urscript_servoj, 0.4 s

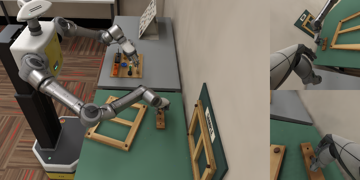R joints 57 39 -54 76 67 -52 1, 788 -170 45, 0 0 -100, 75 66 0, 8, tips 17 33 122, 18 68 123, 7 47 79, -11 43 71. L joints 43 41 -34 133 42 -85 16, 596 113 219, 30 7 -95, -62 78 -14, 63, tips 12 -11 134, 26 -91 136, 7 -90 135, -11 -43 71. Torso joints 730. Base. Camera 656 -1122 1137, -3 72 -69, 100 4 1
servoj([0.9936, 0.6804, -0.9501, 1.3229, 1.1641, -0.9141, 0.0123]) # right
rq_move(235) # right
set_thumb([0.017, 0.033, 0.122]) # right
set_index([0.018, 0.068, 0.123]) # right
set_middle([0.007, 0.047, 0.079]) # right
set_ring([-0.011, 0.043, 0.071]) # right
servoj([0.7439, 0.7212, -0.5949, 2.3167, 0.7288, -1.4855, 0.2853]) # left
rq_move(99) # left
set_thumb([0.012, -0.011, 0.134]) # left
set_index([0.026, -0.091, 0.136]) # left
set_middle([0.007, -0.090, 0.135]) # left
set_ring([-0.011, -0.043, 0.071]) # left
set_torso([0.730])
set_base([0.000, 0.000, 0.0000])

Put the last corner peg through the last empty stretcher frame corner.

servoj([0.9762, 0.6624, -0.9561, 1.2936, 1.1557, -0.8871, -0.0071]) # right
set_thumb([0.012, -0.012, 0.133]) # left
set_middle([0.007, -0.091, 0.135]) # left
set_ring([-0.011, -0.044, 0.071]) # left
set_base([0.000, 0.000, 0.0002])
